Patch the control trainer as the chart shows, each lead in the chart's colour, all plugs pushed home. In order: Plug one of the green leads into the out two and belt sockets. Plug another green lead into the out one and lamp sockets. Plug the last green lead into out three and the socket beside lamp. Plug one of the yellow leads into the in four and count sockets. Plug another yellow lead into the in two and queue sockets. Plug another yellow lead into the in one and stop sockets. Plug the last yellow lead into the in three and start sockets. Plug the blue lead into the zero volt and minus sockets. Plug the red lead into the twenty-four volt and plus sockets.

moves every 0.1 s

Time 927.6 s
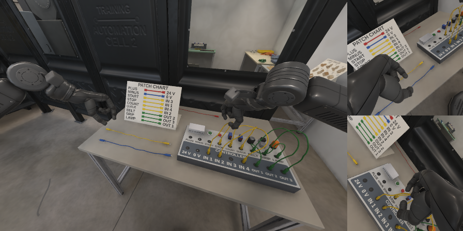C537 R549573334500600500488500599012t517528606i518566608m506544574r490540566l479539560e623547277 L437571336528594482448499415012t515472624i515434626m507457574r490459566l479461559e371557266 E500534

R441505488500510499500e461485545
R443513496501510500500e455488545
R446522505500510500500
R453531516500509500500
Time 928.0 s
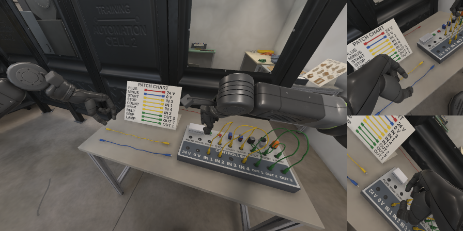C537 R529578333500600500500500600012t517528606i518566608m506544574r490540566l479539560e607542294 L437571336528594482448499415012t515472624i515434626m507457574r490459566l479461559e371557265 E500534

R461537523500507500500
R467540528501506501500
R469541530501505501500
R470542531501505501500e465519518
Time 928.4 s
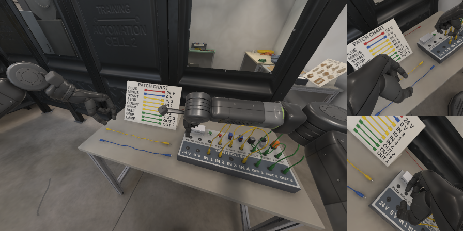C537 R513595344500600500510500600012t517528606i518566608m506544574r490540566l479539560e591549304 L437571336528594482448499415012t515472624i515434626m507457574r490459566l479461559e371557265 E500534

R471542531501505500500
R471542531501505500500
R470543531500505500500
R471543531501505501500
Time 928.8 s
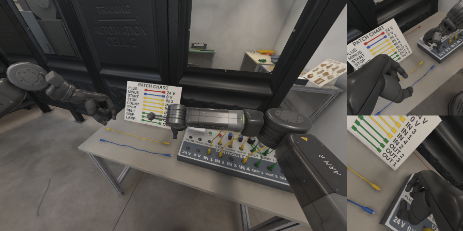C537 R501612356501600499517501599012t517528606i518566608m506544574r490540566l479539560e576557310 L437571336528594482448499415012t515472624i515434626m507457574r490459566l479461559e371557265 E500534

R473545530501505501500
R477547526501505501500e462525503
R482549521501504500500
R489545513
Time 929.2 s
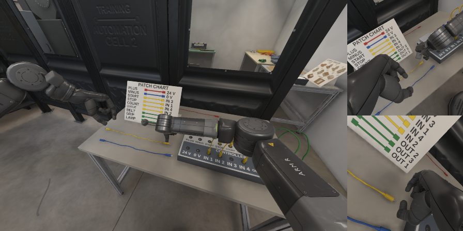C537 R492630366501600499523500597012t517528606i518566608m506544574r490540566l479539560e561567311 L437571336528594482448499415012t515472624i515434626m507457574r490459566l479461559e372557265 E500534

R496537506
R501521501
hold
hold
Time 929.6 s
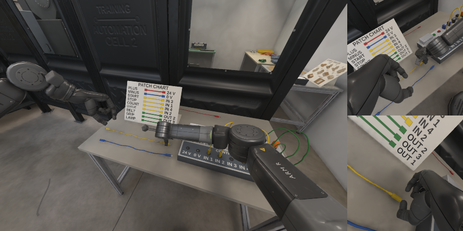C537 R492638367500600500523500597012t517528606i518566608m506544574r490540566l479539560e557573310 L437571336528594482448499415012t515472624i515434626m507457574r490459566l479461559e372557265 E500534

hold
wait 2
R502499500
R503498500
hold
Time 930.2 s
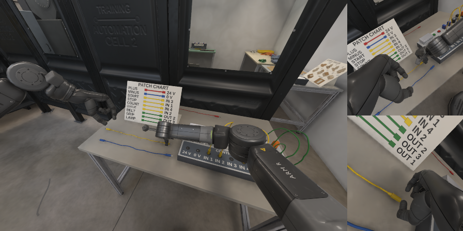C537 R492638367500600500523500597012t517528606i518566608m506544574r490540566l479539560e558573310 L437571336528594482448499415012t515472624i515434626m507457574r490459566l479461559e372557265 E500534

hold
R501499499
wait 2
R501508499
R501516499
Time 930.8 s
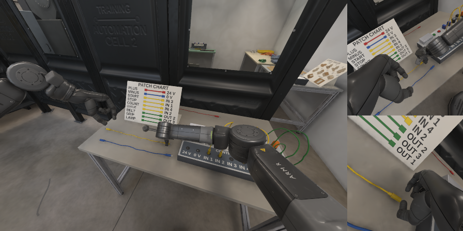C537 R492639367500600500523500597012t517528606i518566608m506544574r490540566l479539560e558574310 L437571336528594482448499415012t515472624i515434626m507457574r490459566l479461559e372557265 E500534

R500521499
R500517499500499501500e496507498
R500511499
hold
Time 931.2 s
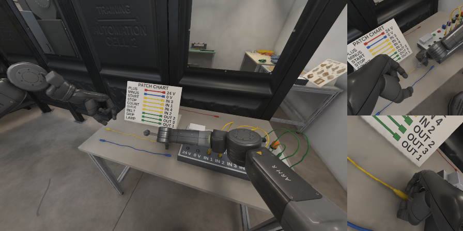C537 R492646367500600500522500598012t517528606i518566608m506544574r490540566l479539560e557577309 L437571336528594482448499415012t515472624i515434626m507457574r490459566l479461559e372557265 E500534

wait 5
R501499499
R501500499
hold
R501500499
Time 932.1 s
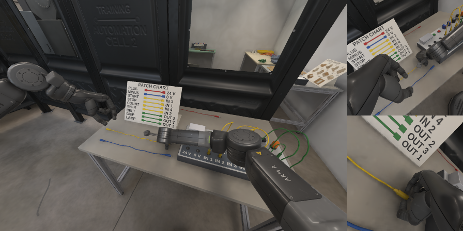C537 R492647367500600500522500598012t517528606i518566608m506544574r490540566l479539560e557577309 L437571336528594482448499415012t515472624i515434626m507457574r490459566l479461559e372557265 E500534

R501500499
hold
R501499499
hold
Rt500503500i500497500
Rt500505500i500495500
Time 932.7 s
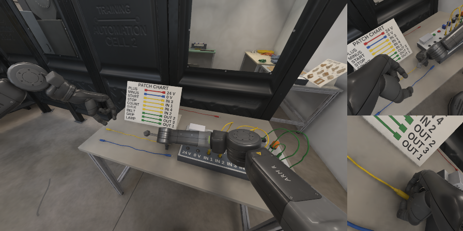C537 R492647367500600500522500598012t517528606i518566608m506544574r490540566l479539560e557578309 L437571336528594482448499415012t515472624i515434626m507457574r490459566l479461559e372557265 E500534

hold
Ri500495500
Ri501495500
Rt500501500i501495500
